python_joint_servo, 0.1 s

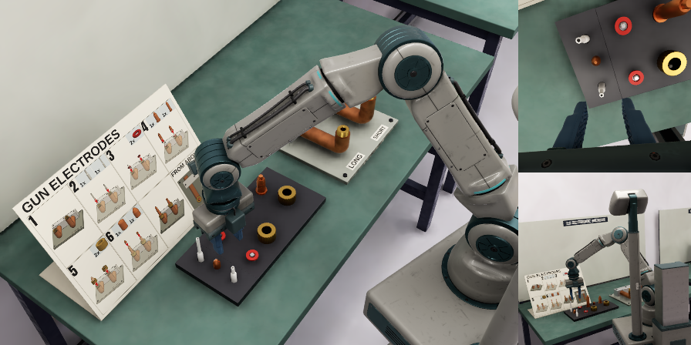R joints -24 32 37 98 -22 58 63, 382 399 960, -1 -1 -100, 11 -99 1, 39. Torso joints 486. Camera -264 745 1979, 55 -37 -75, -58 -82 -3
arm.servo_j([-0.420, 0.559, 0.645, 1.711, -0.384, 1.016, 1.094])
arm.gripper.move(0.039)
torso.move(0.486)

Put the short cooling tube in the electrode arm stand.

arm.servo_j([-0.434, 0.575, 0.637, 1.705, -0.394, 1.001, 1.104])
